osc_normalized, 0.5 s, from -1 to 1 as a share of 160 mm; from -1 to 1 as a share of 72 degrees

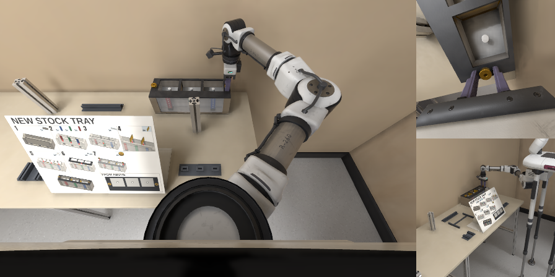R 841 -88 126, 0 0 -100, 100 -6 0, 33. Base. Head 0 57. Camera 240 0 611, 54 0 -84, 0 -100 0

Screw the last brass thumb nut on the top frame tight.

[-0.005, 0.002, 0.003, 0.001, 0.000, 0.765, 0.40, 0.000, 0.000, 0.000, 0.000, 0.000]
